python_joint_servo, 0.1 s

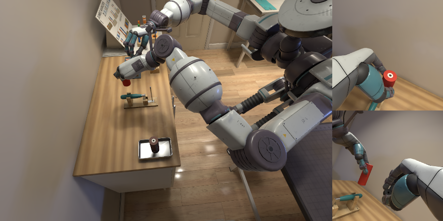R joints 135 75 -93 109 -96 14 -160, 825 -297 1071, 53 46 -72, 69 26 68, 15, tips 22 41 152, 33 75 153, 9 77 153. L joints 127 21 -73 94 46 -76 115, 893 -141 1090, 33 -61 -72, -88 -47 -1, 16, tips 22 -33 153, 23 -83 154, 9 -56 79. Torso joints 281. Base. Camera 856 422 1556, -15 -55 -82, -96 29 -2
right.servo_j([2.359, 1.311, -1.624, 1.909, -1.674, 0.249, -2.785])
right.gripper.move(0.015)
right.move_thumb(0.022, 0.041, 0.152)
right.move_index(0.033, 0.075, 0.153)
right.move_middle(0.009, 0.077, 0.153)
left.servo_j([2.217, 0.363, -1.280, 1.643, 0.797, -1.332, 2.015])
left.gripper.move(0.016)
left.move_thumb(0.022, -0.033, 0.153)
left.move_index(0.023, -0.083, 0.154)
left.move_middle(0.009, -0.056, 0.079)
torso.move(0.281)
base.move(0.000, 0.000, 0.000)

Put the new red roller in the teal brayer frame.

right.servo_j([2.361, 1.311, -1.623, 1.910, -1.675, 0.252, -2.783])
right.gripper.move(0.000)
right.move_thumb(0.023, 0.061, 0.145)
right.move_index(0.031, 0.065, 0.150)
right.move_middle(0.009, 0.064, 0.148)
left.servo_j([2.220, 0.421, -1.270, 1.771, 0.816, -1.390, 2.058])
left.gripper.move(0.001)
left.move_thumb(0.026, -0.061, 0.144)
left.move_index(0.028, -0.054, 0.144)
left.move_middle(0.009, -0.055, 0.079)
torso.move(0.279)
